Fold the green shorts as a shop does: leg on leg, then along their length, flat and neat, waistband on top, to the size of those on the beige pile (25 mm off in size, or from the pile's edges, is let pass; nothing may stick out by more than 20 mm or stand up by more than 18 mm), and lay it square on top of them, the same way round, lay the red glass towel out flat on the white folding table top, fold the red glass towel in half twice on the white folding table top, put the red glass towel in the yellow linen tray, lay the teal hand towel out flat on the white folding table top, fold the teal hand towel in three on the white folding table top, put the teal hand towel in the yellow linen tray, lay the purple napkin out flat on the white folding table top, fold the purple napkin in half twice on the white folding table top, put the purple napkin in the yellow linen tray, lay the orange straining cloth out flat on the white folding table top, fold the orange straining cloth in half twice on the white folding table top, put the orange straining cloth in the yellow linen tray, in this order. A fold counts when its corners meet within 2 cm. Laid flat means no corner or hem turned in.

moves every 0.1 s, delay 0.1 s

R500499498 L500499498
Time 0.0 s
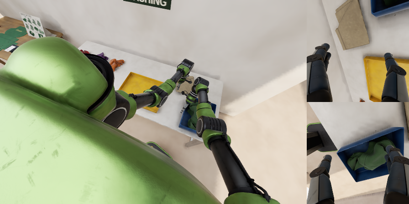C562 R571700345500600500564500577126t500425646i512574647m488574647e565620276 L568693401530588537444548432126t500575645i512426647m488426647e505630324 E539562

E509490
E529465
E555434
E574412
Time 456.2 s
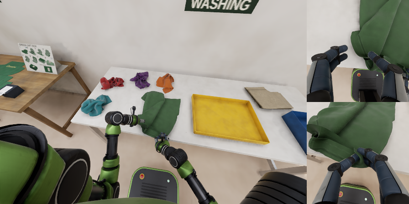C552 R515686321499561579599491508000t500499643i512507648m488512643e578649205 L471669344507587549598502482049t500533645i512468646m488468647e448656241 E508552

hold
L499505505499499501500t500499500m500501500
L497511511497497501500t500495499i500503499m500504499
L495519517495495501500t500498500i500502500m500502500
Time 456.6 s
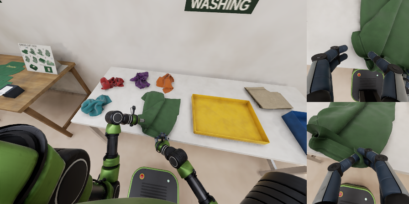C552 R515686321499561579599491508000t500499643i512507648m488512643e578649205 L470670346507587548599502483048t500533645i512468646m488468647e448656242 E508552

L493526519494494502500t500492498i500506499m500506499
L494534516494493502500t500500501i500502501m500501501
L496537511495494502500t500493499i500504500m500505499
L498534504t500502501i500499501m500499501
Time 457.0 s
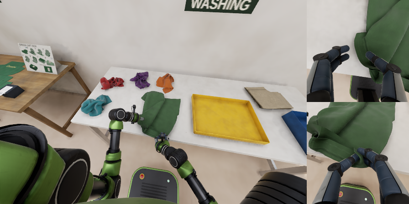C552 R515686321499561579599491508000t500499643i512507648m488512643e578649205 L468680351502591542599503490039t500528645i512472646m488472646e448657248 E508552

L499526500m500499500
L499515498t500504501
hold
L500501499
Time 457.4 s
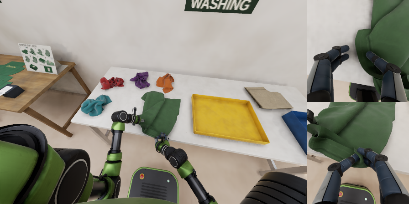C552 R515686321499561579599491508000t500499643i512507648m488512643e578649205 L468689352500591541600503492041t500529645i512471647m488471647e448657247 E508552

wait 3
L500500499
L500501500
L500503500
L500504500
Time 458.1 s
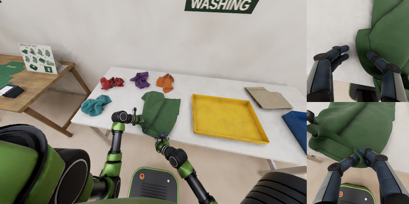C552 R515686321499561579599491508000t500499643i512507648m488512643e578649205 L468689352500591541600504492042t500530646i512471647m488471647e448657247 E508552

L500505499
L500505499
L500506499
L500506499
